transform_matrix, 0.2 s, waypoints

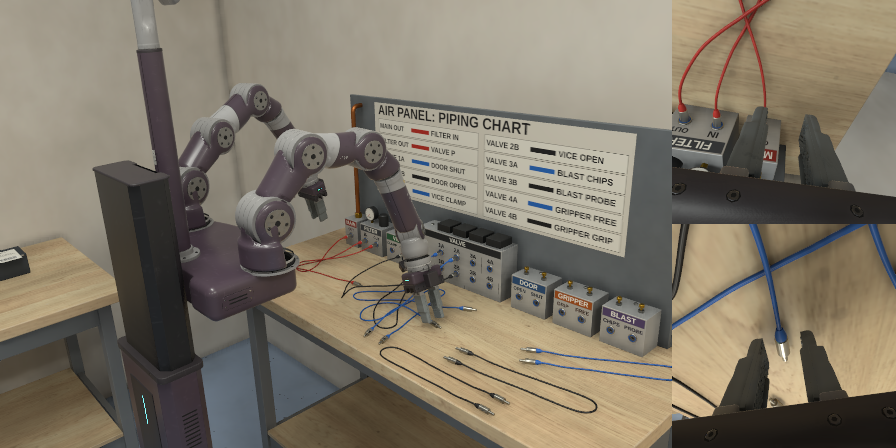R 452 -311 27, -3 -35 -94, 99 -10 1, 32. L 561 277 136, 25 0 -97, 1 100 0, 32. Base. Camera -624 -1283 802, 59 73 -34, 76 -64 -6
right matrix: 0.098 0.995 -0.029 0.452 0.932 -0.102 -0.349 -0.311 -0.350 0.007 -0.937 0.027; gripper: 0.032
left matrix: -0.969 0.011 0.249 0.561 0.010 1.000 -0.004 0.277 -0.249 -0.002 -0.969 0.136; gripper: 0.032
base: 0.000 0.000 0.000

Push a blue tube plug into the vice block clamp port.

right matrix: 0.094 0.995 -0.028 0.452 0.931 -0.098 -0.352 -0.312 -0.353 0.007 -0.936 0.019
left matrix: -0.969 0.011 0.248 0.561 0.010 1.000 -0.005 0.277 -0.248 -0.002 -0.969 0.136
